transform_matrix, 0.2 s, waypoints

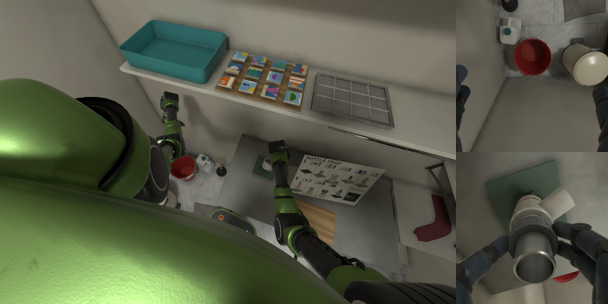R 566 -31 171, -3 1 -100, -99 14 3, 41, tips 0 -30 145, 12 28 146, -12 29 146. L 442 593 199, 0 0 -100, -100 0 0, 126, tips 0 75 145, 12 -74 147, -12 -74 147. Base. Camera 91 31 1029, 41 20 -89, 45 -89 0
right matrix: -0.135 -0.990 -0.029 0.566 -0.991 0.135 0.008 -0.031 -0.004 0.030 -1.000 0.171; gripper: 0.041; thumb: 0.000 -0.030 0.145; index: 0.012 0.028 0.146; middle: -0.012 0.029 0.146
left matrix: 0.000 -1.000 -0.002 0.442 -1.000 0.000 -0.002 0.593 0.002 0.002 -1.000 0.199; gripper: 0.126; thumb: 0.000 0.075 0.145; index: 0.012 -0.074 0.147; middle: -0.012 -0.074 0.147
base: 0.000 0.000 0.000

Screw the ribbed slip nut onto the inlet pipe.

right matrix: -0.916 -0.402 -0.014 0.566 -0.402 0.915 0.023 -0.032 0.004 0.027 -1.000 0.171; gripper: 0.027; thumb: 0.000 -0.015 0.141; index: 0.012 0.017 0.143; middle: -0.012 0.015 0.142
left matrix: 0.000 -1.000 -0.001 0.442 -1.000 0.000 -0.001 0.592 0.001 0.001 -1.000 0.199
